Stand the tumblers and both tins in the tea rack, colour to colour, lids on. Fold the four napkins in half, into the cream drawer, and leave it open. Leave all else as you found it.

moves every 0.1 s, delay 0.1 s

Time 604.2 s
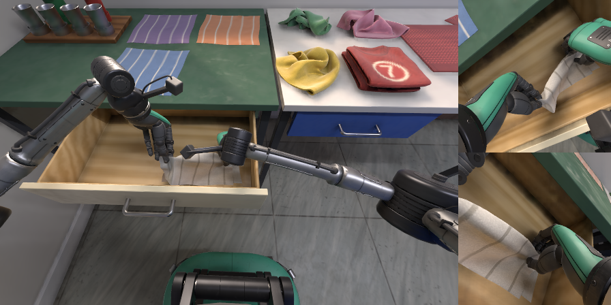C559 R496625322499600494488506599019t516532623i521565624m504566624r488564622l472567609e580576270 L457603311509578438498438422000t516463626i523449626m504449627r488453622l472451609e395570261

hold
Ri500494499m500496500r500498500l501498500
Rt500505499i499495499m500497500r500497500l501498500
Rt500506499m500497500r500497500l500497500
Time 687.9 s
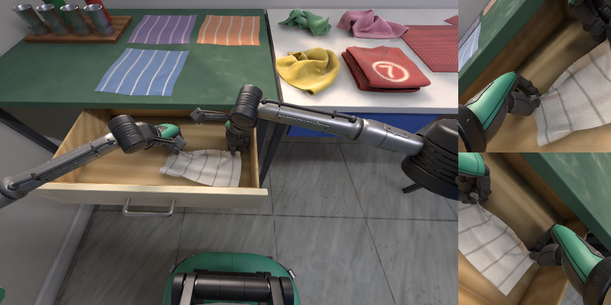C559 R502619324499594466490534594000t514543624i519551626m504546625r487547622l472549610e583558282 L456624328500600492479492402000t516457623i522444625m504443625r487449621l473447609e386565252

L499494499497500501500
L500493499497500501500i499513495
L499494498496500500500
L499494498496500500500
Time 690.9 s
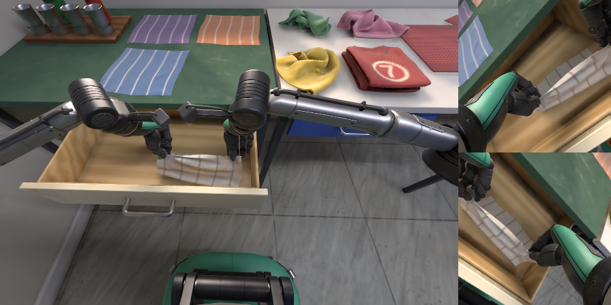C559 R501601309499594466489534593000t514543624i519551626m504546625r487547622l472549610e588553281 L454604313499595470480470407000t516457623i521444625m504444625r487450621l473447609e382556252

R500493483 L499496485498500500500
R500494482e503497500 L499497485498500500500
R499496482e502497500 L499498484498500500500
R499496483 L498499485498500500500
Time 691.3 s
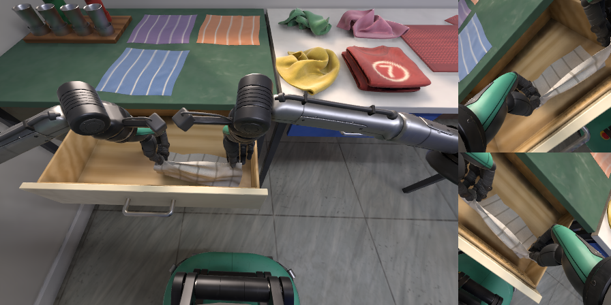C559 R501598302499594466489534593000t514543624i519551626m504546625r487547622l472549610e589552281 L454602306499595467480468407000t516457623i521444625m504444625r487450621l473447609e379552249

R498497486 L498499488
R499498490 L498500491
L499499495499500500500
hold
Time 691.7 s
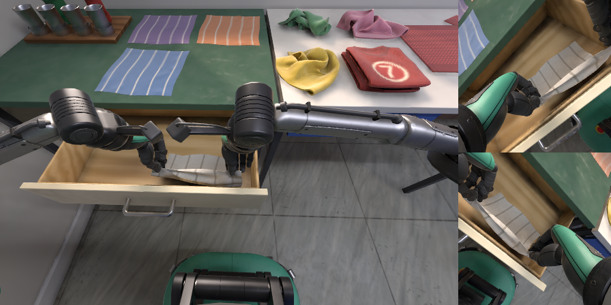C559 R500597297499594466489534593000t514543624i519551626m504546625r487547622l472549610e589552281 L453602302499594466480467408000t516457623i521444625m504444625r487450621l473447609e378550247

hold
hold
hold
hold
R500503502 L500503501
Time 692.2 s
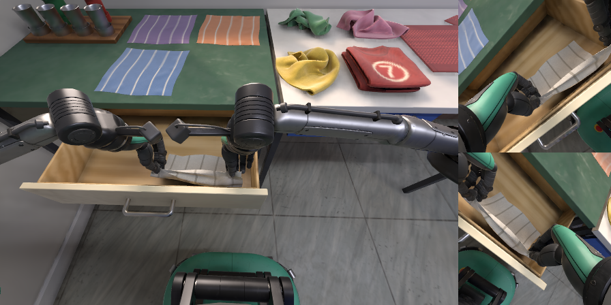C559 R501597297499594465489534593000t514543624i519551626m504546625r487547622l472549610e589552281 L453602301499594465480466408000t516457623i521444625m504444625r487450621l473447609e378550247

R500507504 L501506502
R500511506 L501510503
R500513507 L501511504
R499514509 L501511505
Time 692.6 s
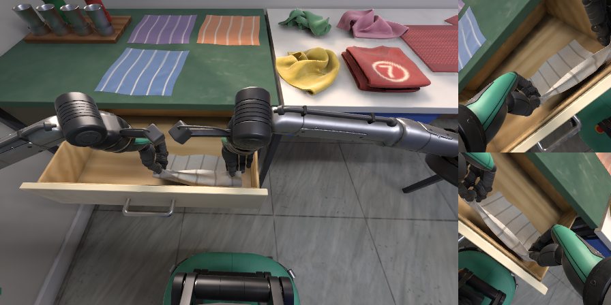C559 R500601299499594465489535593000t514543624i519551626m504546625r487547622l472549610e589554281 L454605302499594465480466408000t516457623i521444625m504443625r487450621l473447609e378552248

R499514510 L502511507
R500512511 L501510508
R501511511 L500509509
R502510512 L500509509
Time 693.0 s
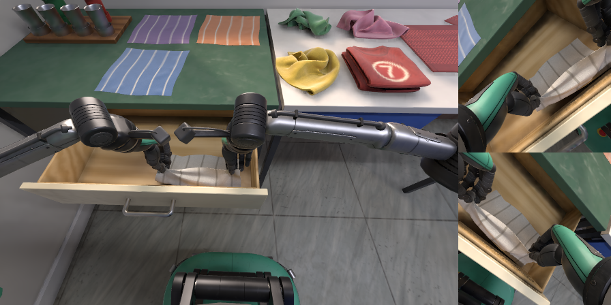C559 R500606303499594465489535593000t514543624i519551626m504546625r487547622l472549610e588555280 L454609305499594465480466408000t516457623i521444625m504443625r487450621l473447609e380555249

R501510511 L499509510
R501510512 L500509510
R500511513 L500509510
R501511513 L501509510
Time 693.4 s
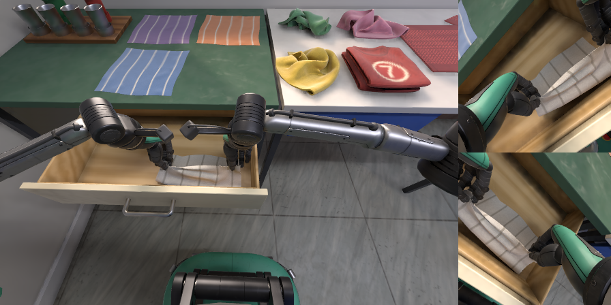C559 R501611308499594465489535593000t514543624i519551626m504546625r487547622l472549610e587556280 L454613310499594465480466408000t516457623i521444625m504444625r487450621l473447609e382558251

R501512512 L501509509e504504506
R502512511e499500501 L501510509
R501512511 L500510510
R501511511 L500510511
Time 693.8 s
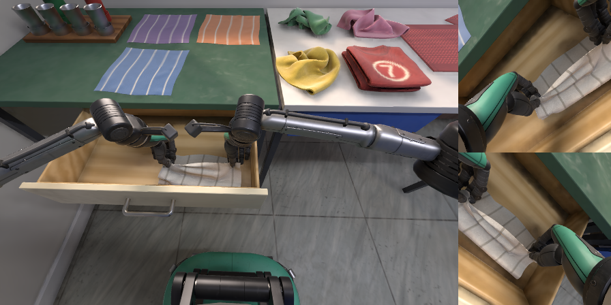C559 R501615312499594465489535593000t514543624i519551626m504546625r487547622l472549610e587557280 L454617313499594465480466408000t516457623i521444625m504444625r487450621l473447609e383559252

R501512509 L500510510
R501510507 L501509507
R500507506 L500506505
hold
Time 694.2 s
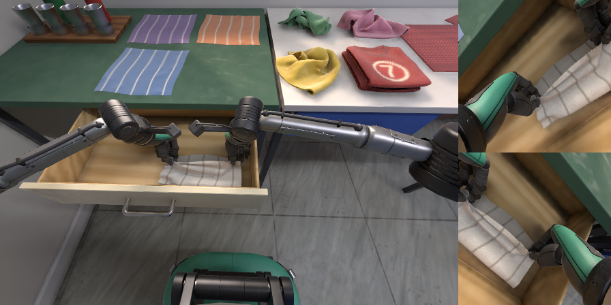C559 R502620316499594465489535593000t514543624i519551626m504546625r487547622l472549610e586558280 L454621317499594465480466408000t516457623i521444625m504444625r487450621l473447609e386562254

hold
hold
hold
hold
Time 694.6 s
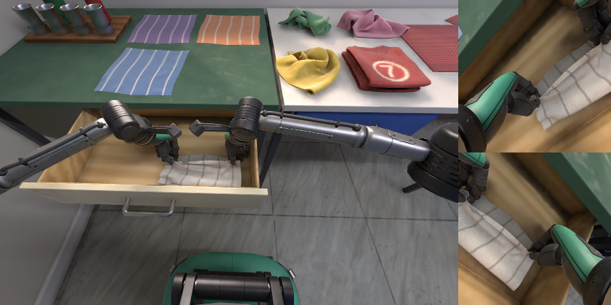C559 R502620317499594465489534593000t514543624i519551626m504546625r487547622l472549610e585558280 L454621317499594465480466408000t516457623i521444625m504444625r487450621l473447609e386563254

L500500500
R500501500 L500501501
R500503501 L500502503
R500505502 L500503505
R499506503501501501500 L501503506
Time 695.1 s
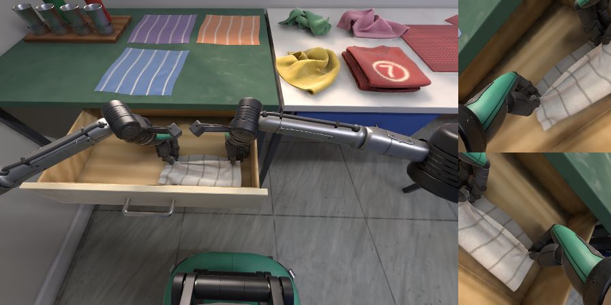C559 R502621317499594465489534593000t514543624i519551626m504546625r487547622l472549610e585559280 L454622318499594465480466408000t516457623i521444625m504444625r487450621l473447609e386563254

R499506504 L501503505501500501500
R500505504 L501503504
R500503503 L500503503
hold
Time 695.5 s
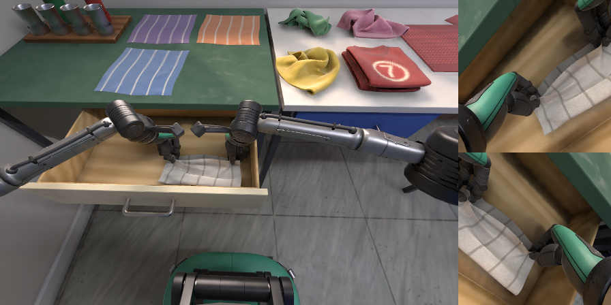C559 R501623318498594466490534594000t514543624i519551626m504546625r487547622l472549610e585560280 L454623320498594466480466408000t516457623i521444625m504444625r487450621l473447609e387564255

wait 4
Rt504519492i500487495m501496497r500501500l500501500 Lt502485494i499511496m501505498r500499500
R500499501t503512496i500492497m500499499r500503500l500503500 L500499501t501494498i499506498m501502499r500496500l499497500
R499499502t501497500i501504500m500509500r500506499l500509500 L500499502t500509501i499495500m500494500r501492500l500492500
R499498503t501498500m500505500l500505500 L500498503t499508502i500498500m500498500r500493500l500495499
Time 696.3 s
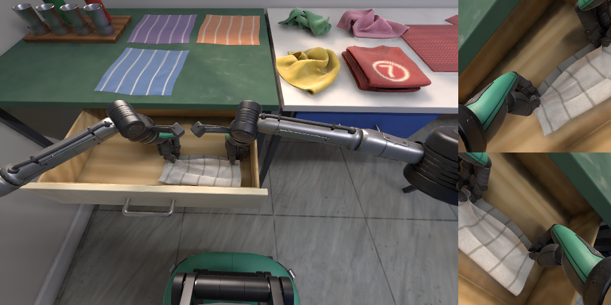C559 R501623319498594466490534594000t514543624i520551626m504548625r487549622l472551609e584560280 L454623320498594466480467408000t516457623i521443625m504443625r487447621l472445609e388564256

R499497503t501491500i501507499m501510500r500508500l500508500 L500497503t499514502i500492500m500493500r500491500l500492500
R500496503t501495500i501503499m500504500r500504501l500503500 L500495503t500506501i500497500m500498500r500495500l500495500
R500495503t500492500i501506499m500507500r500508500l500506500 L500495503t500508500i500493500m500494500r500492500l500491500
R501495502t500490500i500509500m500510500r500509500l500507500 L500495502t500510500i500490500m500490500r500489500l500488500
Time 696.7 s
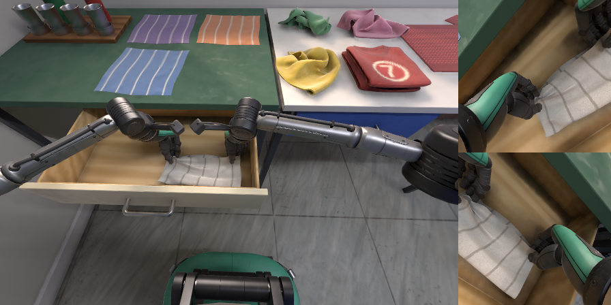C559 R501623320498594466490534594006t515537624i521557625m504557625r487556622l472559609e584559280 L454622322498594466480467408017t515469625i521437625m504437625r488438621l472437609e388564256

R501494501t500486500i500514500m500514500r500513500l500513500 L500495501t500512500i500488500m500488500r500489500l500488500
R501495501t500486500i500514501m500514500r500515500l500511500 L500495500r500492500l500492500
R500496500l501511500
hold
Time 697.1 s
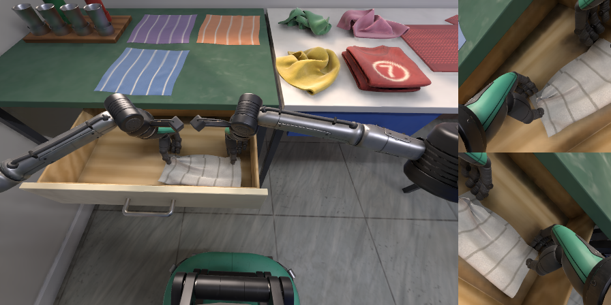C559 R501621321498594466490533594034t515523624i521572625m504571625r487570622l472571610e584559281 L454621322498594466480467408040t515481625i521426625m504425625r488426621l472423609e388564257

hold
hold
hold
L500499499501500500500t500499500i500501500m500501500
L500499499502500500500r500501500l500501500
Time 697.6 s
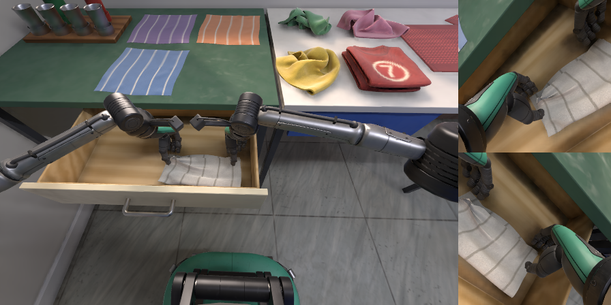C559 R501620321498594466490534594043t515518624i521575626m504576625r487576621l473577610e584559281 L454620322498594466480467408042t515482625i521425625m504424625r488424621l472423609e388564257

L499499499504499500500
L499499499504499500500t500499500
L498499499504499500500i500501500m500501500r500501500
L499499498505499500500t500498500i500502500m500502500r500501500l500501500
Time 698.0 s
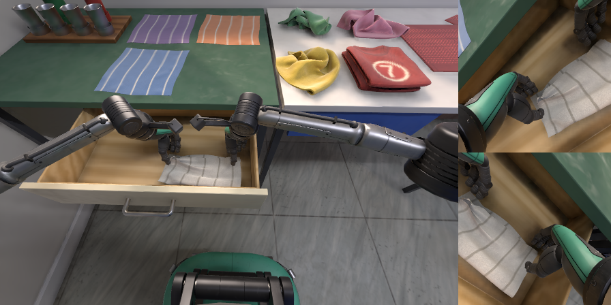C559 R501620321498594466490534594043t515518624i521575626m504576625r487576621l473577610e584559281 L454620322499595470481471406040t515481625i521425625m504425625r488425621l472423609e387563255

L499499498505498500500t500495499i500502500m500501500
L499499498505498500500t500498500m500501500r500501500l500502500
L499499498504498500500
L500499497504499500500r500502500
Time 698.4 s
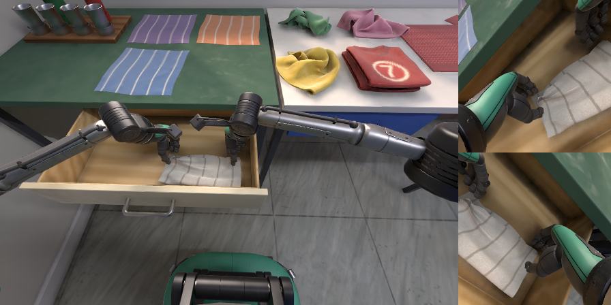C559 R501620321498594466490534594043t515518624i521575626m504576625r487576621l473577610e584559281 L454620322499597477483477404035t515477624i521428625m504427625r488426621l472424609e385562253

L500500498505499500500i500501500m500501500
L499501498505499500500t500499500m500502500l500501500
L499502498505498500500t500495499i500502500m500501500
L499502498505498500500t500499500i501500500r500501500
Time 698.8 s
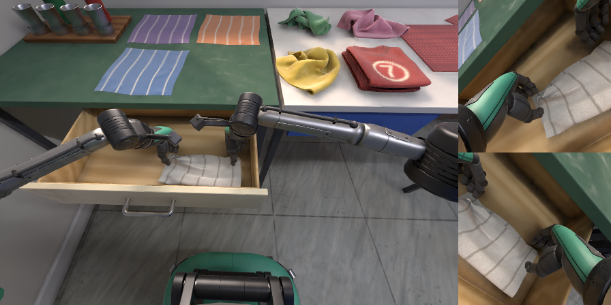C559 R501620321498594466490534594043t515518624i521575626m504576625r487576621l473577610e584559281 L453620321500599483485483403035t515478625i521428625m504428625r488428621l472426609e384562251

L499504498504498500500i500501500
L499505499504498500500t500501500l500501500
L499506499504498500500m500501500
L499506498505498500500m500499500
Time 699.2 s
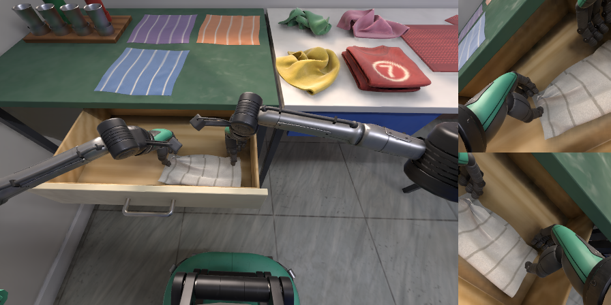C559 R501620321498594466490534594043t515518624i521575626m504576625r487576621l473577610e584559281 L453622321500599490488490401032t515477624i521430625m504429625r488429621l472427609e383562248

L499507498505498500500m500501500
L499507498504498500500
L499505499503499500500
L499502499502499500500
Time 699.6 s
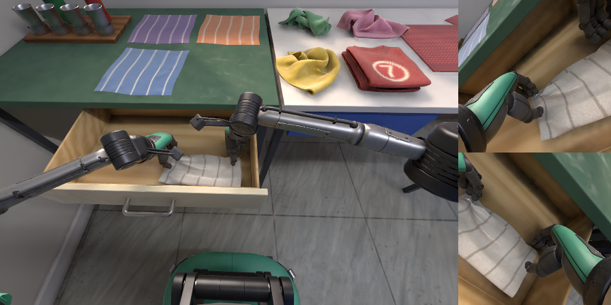C559 R501620321498594466490534594043t515518624i521575626m504576625r487576621l473577610e584559281 L453624320500600495490495401032t515476624i521430625m504429625r488429621l472427609e383562246

hold
L500500500501500501500
hold
L500500500500500500500
